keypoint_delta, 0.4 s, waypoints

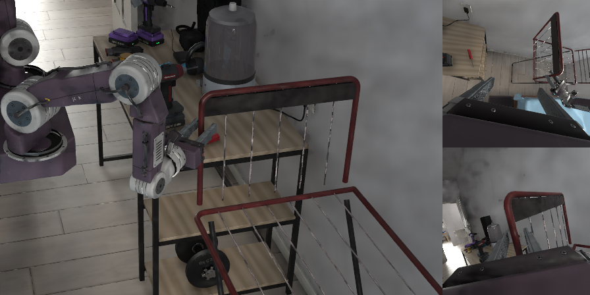R -6 905 1631, 47 -7 88, 88 -1 -47, 39. L -202 671 1899, 46 88 -15, 14 -23 -96, 110. Camera 2026, 2 51 86, 100 -4 0

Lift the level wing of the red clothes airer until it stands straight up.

R493501483483501510517503491 L502500500
